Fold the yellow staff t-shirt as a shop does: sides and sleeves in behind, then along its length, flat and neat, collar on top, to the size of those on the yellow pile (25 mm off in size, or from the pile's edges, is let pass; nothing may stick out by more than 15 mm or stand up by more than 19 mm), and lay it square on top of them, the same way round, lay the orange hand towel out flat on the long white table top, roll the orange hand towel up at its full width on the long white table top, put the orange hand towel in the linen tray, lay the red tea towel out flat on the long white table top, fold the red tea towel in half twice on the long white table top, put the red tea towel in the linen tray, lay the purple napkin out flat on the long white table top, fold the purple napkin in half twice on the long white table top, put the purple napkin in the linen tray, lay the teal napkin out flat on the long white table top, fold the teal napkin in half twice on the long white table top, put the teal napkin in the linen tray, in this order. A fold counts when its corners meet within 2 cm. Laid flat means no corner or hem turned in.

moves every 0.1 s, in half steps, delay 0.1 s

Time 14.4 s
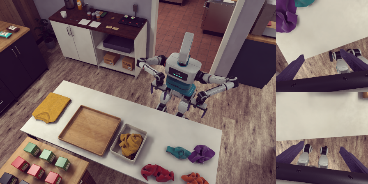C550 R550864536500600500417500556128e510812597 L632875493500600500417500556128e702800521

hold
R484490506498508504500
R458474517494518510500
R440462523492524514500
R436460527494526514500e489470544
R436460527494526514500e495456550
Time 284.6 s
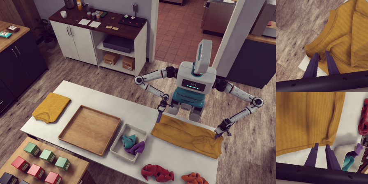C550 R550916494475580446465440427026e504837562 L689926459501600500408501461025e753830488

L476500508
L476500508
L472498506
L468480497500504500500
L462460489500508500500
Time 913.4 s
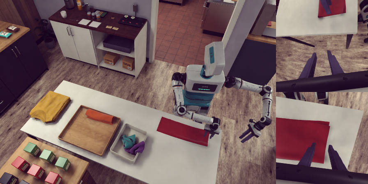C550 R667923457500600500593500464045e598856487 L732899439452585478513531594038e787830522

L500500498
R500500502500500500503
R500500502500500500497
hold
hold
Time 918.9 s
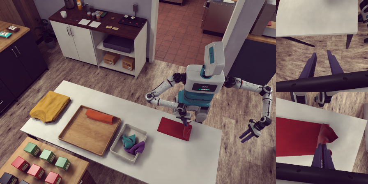C550 R612904479534593487587464466004e524850531 L731899438452585478512531594038e787830522

R428510525496498484500
R424522527496498484500
R418534527494500482500
R416538529492500480500
R420536529492500480500
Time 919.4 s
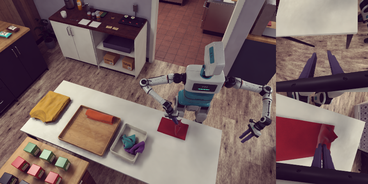C550 R591910486549586482580448469004e515831560 L732899438452585478512531594038e787830522

R430536523494500486500
R442536519496500490500
R450534517496500490500
R454532515494500490500
R470520510
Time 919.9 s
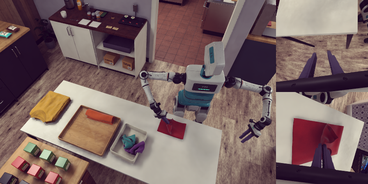C550 R574920492559578477572437471004e515823566 L732899438452585478512531594038e787830522

hold
hold
hold
hold
R490512504500500496500
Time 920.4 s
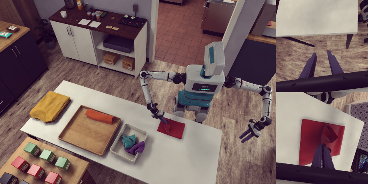C550 R571921493560577476571436472004e516822566 L732899438452585478512531594038e787830522

R480524508498500494500
R476528508
R478526508498500498514
R490512504500500498510
R502498500500500498524
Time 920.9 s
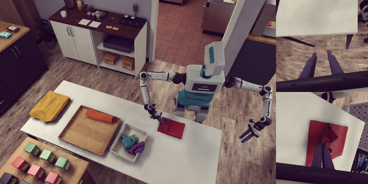C550 R566927495562574475569433473004e515824566 L731899438452585478513531594038e787830522

R510490496
R510490496
hold
R498498500
R482498508
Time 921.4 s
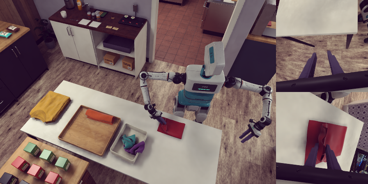C550 R568925494563574475569432473028e515824566 L732899438452585478512531594038e787830522

R466498515
R456500517
R456500517
R456500517
R456498517
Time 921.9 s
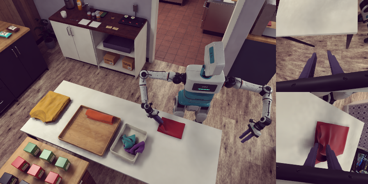C550 R558925498563574475569432473028e516820568 L731899438452585478512531594038e787830522

R458498517
R460494515502500502500
R470478507506500514500
R482460500508500526500
R490450500510500530500
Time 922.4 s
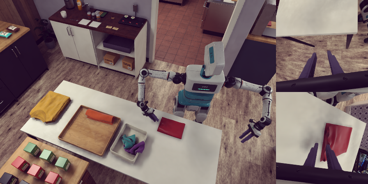C550 R548921502558578478573438471028e517813571 L731899438453585478513531594038e787830522

R490450500510500528500e510458518
R492470498508500516500
hold
R500502500500500500500
hold
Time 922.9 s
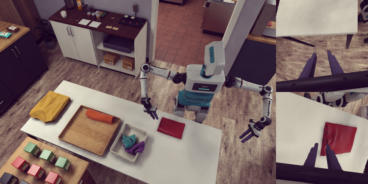C550 R546913501544588483582453468028e518808573 L731899438452585478512531594038e787829522

hold
R518504494504500508491
R536510485508500518482
R546512479510500522500
R544510479510500524472
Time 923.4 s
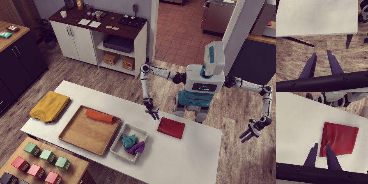C550 R551915499536592487586461466027e517811569 L732899438453585478513531594038e787829522

R542508481508500524500
R538510481508500522500
R532518483508500524500
R526528484508500526500
R522530486508502526500
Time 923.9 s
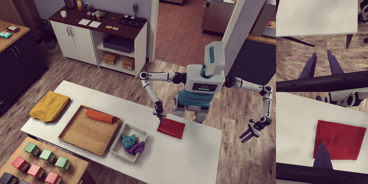C550 R562918494515599495592485464000e516834559 L732899438453585478513531594038e787829522

R518530488508502524500
R502536498506500516500
R482540506
R476532510
R480518506
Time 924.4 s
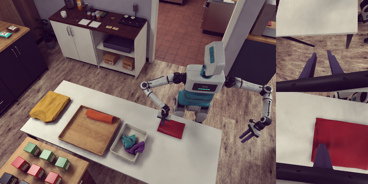C550 R562928494500600501593500463000e518846553 L731899438452585478513531594038e787829522

R484514504
R486512502
R490506502
R496500502
R502488502
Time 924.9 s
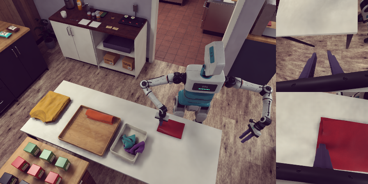C550 R558930494501600500593499463000e518844555 L732899438452585478512531594038e787829522

R508474506
R520474518
R533486533
R539494541
R535496539
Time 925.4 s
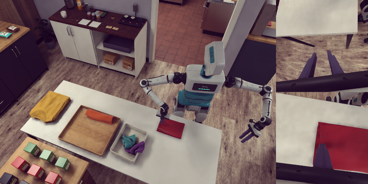C550 R564926500500600500593500463000e517842556 L732899438452585478512531594038e787829522

R514508528
R492520518
R484520512
R486516508
R488512506
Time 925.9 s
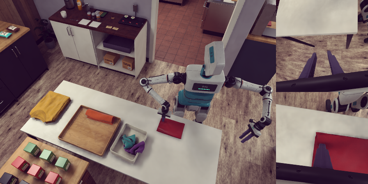C550 R565929506501600500593500463000e516839559 L731899438452585478512531594038e787829522

R490510506
R494506506
R498500502
R500488500
R504472496500500500514
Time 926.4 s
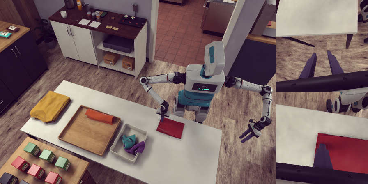C550 R563930507501600500593499463000e516837560 L732899438452585478512531594038e787829522

R526464480500500502508
R545464465502500506513
R553466457504500508500
R551468457502500506500
R532480473
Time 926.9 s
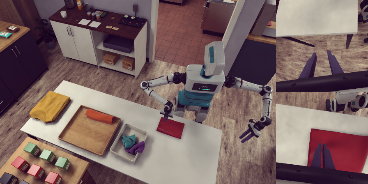C550 R573921499497600502593504463007e521853548 L732899438453585478513531594038e787829522

R510494492500500502500
hold
hold
hold
hold
R472506506496500484505
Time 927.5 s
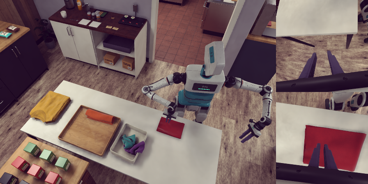C550 R575919497496600502593505463013e523855546 L732899438452585478512531594038e787829522

R444512511489500468509
R432510511487500464500
R432508509485498464514
R432506505485500464500
R430506505485502466505
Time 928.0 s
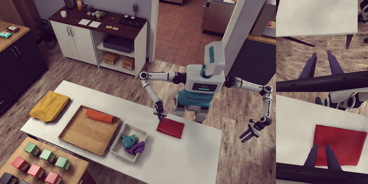C550 R559922500527596492589472465027e516817565 L732899438452585478512531594038e787829522

R426508505485502466500e508460522
R428506505485500468500
R454500501488500478500
hold
hold
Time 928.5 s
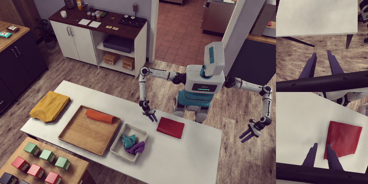C550 R544923501547586481580449468032e517813568 L731898438452585478513531594038e787830522

hold
hold
hold
R504498500500500500524
R506496498500500500540
R506496496500500500540
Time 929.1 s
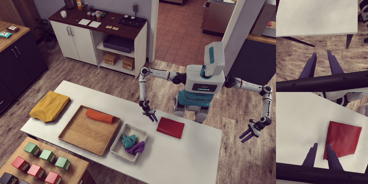C550 R545923501547586481580449468032e517813568 L732899438452585478512531594038e787830522

R506498498500500500540
R506498500500500500540
R502498500500500500525
R500500500
hold
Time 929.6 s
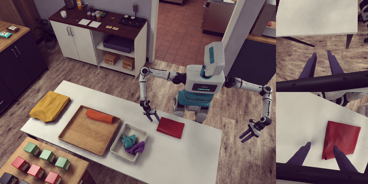C550 R546922500547586481580450468080e517812568 L732899438452585478513531594038e787830522

hold
hold
R528494492504500508492
R556486481508500518485
R566482477508500522500
R564484479508500522488
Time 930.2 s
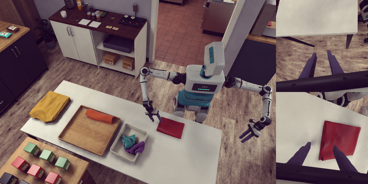C550 R554920498539591485584458467065e516813566 L732899438453585478512531594038e787830522

R562484479508500520500
R564486477508500520500
R574496471508500522500e507650452
R585506465508502522497
R593512462506502520507
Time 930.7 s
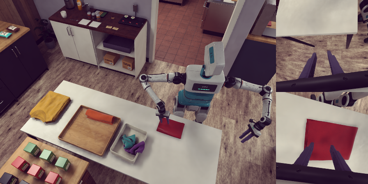C550 R573918491521598493591478465055e518846554 L731898438453585478513531594038e787829522

R593514464506500520500
R593512464508500522500
R593510464508500522496e594566372
R595510464508500520500e590522372
R587508469506500518500e582492385
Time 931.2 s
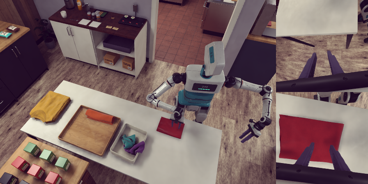C550 R599921481501600500593499463053e542869520 L731899438453585478513531594038e787830522

R554504481502498512500e551488431
Re516494478
R502500502500500498500
hold
hold
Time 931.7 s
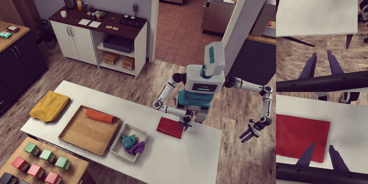C550 R608922477494600503593507463051e548867511 L731899438453585478513531594038e787830522

hold
hold
R500514502500500500503e494494500
R500528502500500500496e490488500
R498534502e494496502
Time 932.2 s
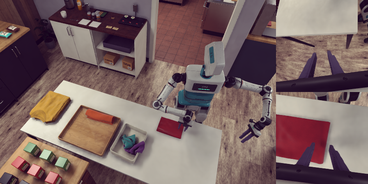C550 R608925478494600503593507463052e547866511 L732899438452585478512531594038e787830522

R500530502
R500524502
R500516500
R500512500
R500512502
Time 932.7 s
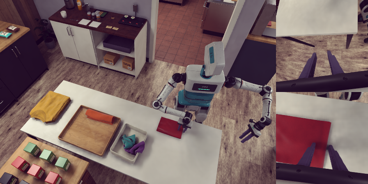C550 R608931478494600503593507464047e547868512 L731899438452585478513531594038e787830522

hold
R500502500500500500494
R498502502
R494502504500500500487
R492502504
R492502502502500500491
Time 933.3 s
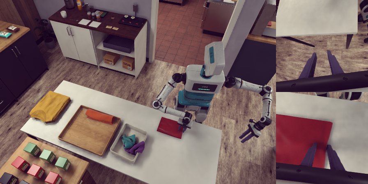C550 R608931478494600502593506464034e546868513 L732899438452585478512531594038e787830522

R492502502
R492504504500500500493
R492504504
R492504504500500500492
R490504502
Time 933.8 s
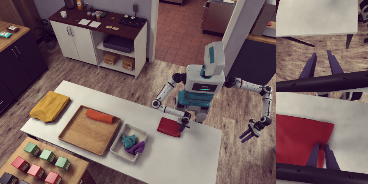C550 R606931479494600502593506464015e545867514 L732899438452585478512531594038e787830522

R492506502500500500494
R492506504
R492506504500500500497
hold
R496504502
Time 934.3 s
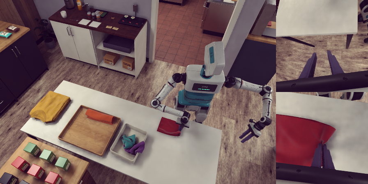C550 R604931479494600502593506464004e543867515 L732899438452585478512531594038e787830522

hold
hold
R498504502502500500490
hold
hold
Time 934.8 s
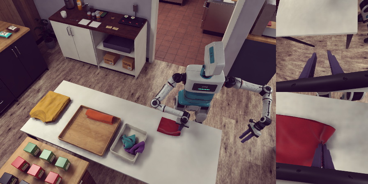C550 R604931480495600503593506464004e543867515 L732899438452585478512531594038e787830522

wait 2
R492480502498500498500
R486456502498500494500
R486444502498500492500
R484444504498500492500
R472442510498500492500
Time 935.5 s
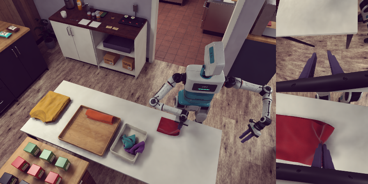C550 R602922480499600501593501464003e537862518 L731899438452585478513531594038e787830522

R460438515498500492500
R456436517498500492500
R454436517498500492500
R454436517498502494500
R456442515498500494500
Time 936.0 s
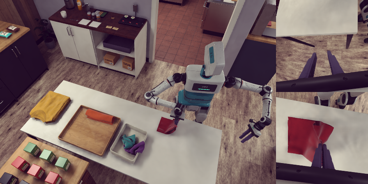C550 R590904484507600497593493464003e525850530 L732899438452585478512531594038e787830522

R474464508
hold
R500500500
hold
hold
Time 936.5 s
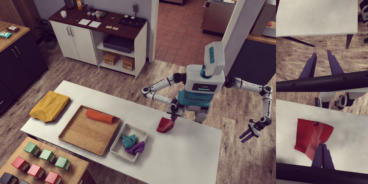C550 R586898486509600497593491464003e522846533 L732899438452585478512531594038e787830522

hold
L462500519504500506505
L427498539510500512510
L413498547512498512500
L415498547510498512505
L415498545510500514500
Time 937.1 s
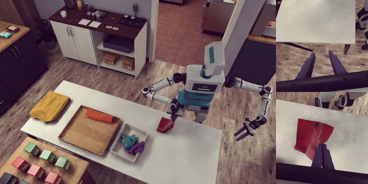C550 R586898486509600497593491464003e522846533 L716898446447583483509526596052e786830522

L415498543512500514505
L415498545512500514500
L415498545510500514504
L415500545510500512500e492506476
L415502543510500510504
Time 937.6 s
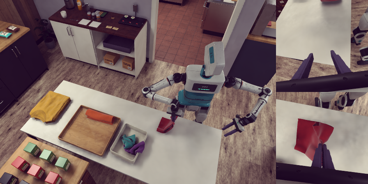C550 R586898486509600497593491464003e522847533 L693898459437577491506517598061e785833517

L415502541508500510500
L415504545508502512504
L417504545508502512500
L417504545510500510503
L417504545510500510500
